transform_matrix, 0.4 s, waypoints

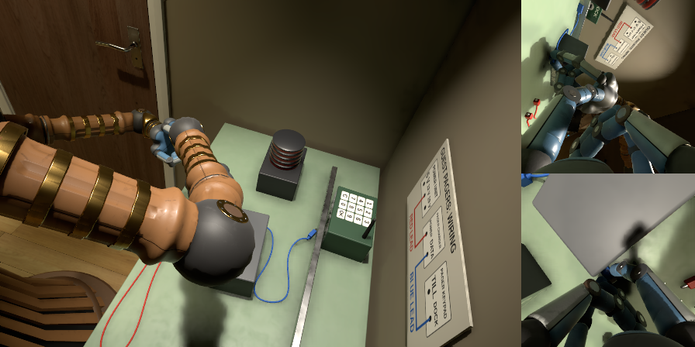R 617 -114 27, 27 -23 -94, -73 59 -35, 0, tips 0 34 115, 17 1 181, 0 -7 139, -16 1 181. L 591 23 139, 27 -94 19, 90 32 28, 0, tips 0 -35 115, 22 0 179, 0 7 139, -22 0 179. Base. Camera 317 -643 832, 42 55 -72, 86 -49 13
right matrix: -0.629 -0.728 0.273 0.617 -0.777 0.587 -0.226 -0.114 0.004 -0.354 -0.935 0.027; gripper: 0.000; thumb: 0.000 0.034 0.115; index: 0.017 0.001 0.181; middle: 0.000 -0.007 0.139; ring: -0.016 0.001 0.181
left matrix: 0.329 0.904 0.273 0.591 -0.094 0.319 -0.943 0.023 -0.940 0.285 0.190 0.139; gripper: 0.000; thumb: 0.000 -0.035 0.115; index: 0.022 0.000 0.179; middle: 0.000 0.007 0.139; ring: -0.022 0.000 0.179
base: 0.000 0.000 0.000

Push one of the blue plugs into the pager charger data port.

right matrix: -0.634 -0.724 0.272 0.621 -0.773 0.594 -0.221 -0.111 -0.001 -0.350 -0.937 0.041; thumb: 0.000 0.034 0.121; index: 0.012 0.001 0.179; middle: 0.000 -0.013 0.130; ring: -0.011 0.001 0.179
left matrix: 0.327 0.904 0.275 0.591 -0.089 0.319 -0.943 0.023 -0.941 0.284 0.185 0.139; thumb: 0.000 -0.034 0.121; middle: 0.000 0.013 0.130
